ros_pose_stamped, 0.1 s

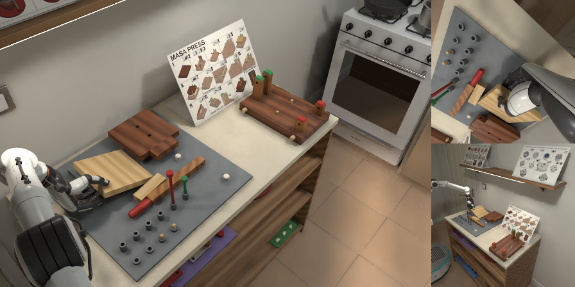R 672 -301 97, 2 -94 -34, -6 34 -94, 17, tips 24 62 171, 30 100 177, 6 100 177, -18 101 172, -38 122 156. Base. Camera -136 2 1070, 50 -50 -71, -70 -72 1
pose: {position: {x: 0.6720, y: -0.3005, z: 0.0974}, orientation: {x: 0.032, y: -0.819, z: 0.572, w: 0.010}}
gripper: {position: 0.0167}
thumb: {thumb_x: 0.0236, thumb_y: 0.0618, thumb_z: 0.1711}
index: {index_x: 0.0298, index_y: 0.0999, index_z: 0.1774}
middle: {middle_x: 0.0061, middle_y: 0.0999, middle_z: 0.1773}
ring: {ring_x: -0.0177, ring_y: 0.1006, ring_z: 0.1715}
little: {little_x: -0.0383, little_y: 0.1216, little_z: 0.1565}
base: {forward: 0.0000, left: 0.0000, turn_left: 0.000}

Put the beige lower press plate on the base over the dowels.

pose: {position: {x: 0.6722, y: -0.2957, z: 0.1065}, orientation: {x: 0.032, y: -0.819, z: 0.573, w: 0.011}}
gripper: {position: 0.0020}
thumb: {thumb_x: 0.0247, thumb_y: 0.0741, thumb_z: 0.1660}
index: {index_x: 0.0293, index_y: 0.0863, index_z: 0.1743}
middle: {middle_x: 0.0061, middle_y: 0.0929, middle_z: 0.1753}
ring: {ring_x: -0.0177, ring_y: 0.0990, ring_z: 0.1716}
little: {little_x: -0.0390, little_y: 0.1260, little_z: 0.1553}
base: {forward: 0.0000, left: 0.0002, turn_left: 0.000}
